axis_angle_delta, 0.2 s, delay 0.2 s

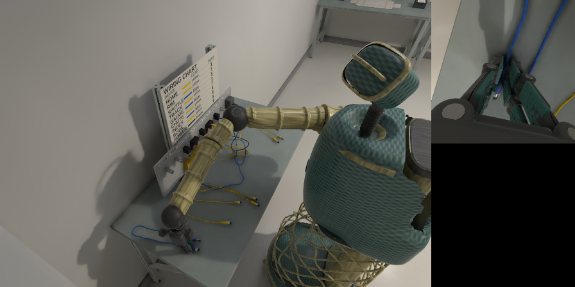R 565 462 25, -10 -2 -99, 20 -98 0, 13. Base. Camera 192 824 1109, 35 -63 -70, -90 -44 -5

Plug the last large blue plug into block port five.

position: 0.0 -4.5 6.0; rotation: -0.01 0.03 -1.00 9.8; gripper: 0.7
base: 0.0 0.0 0.0
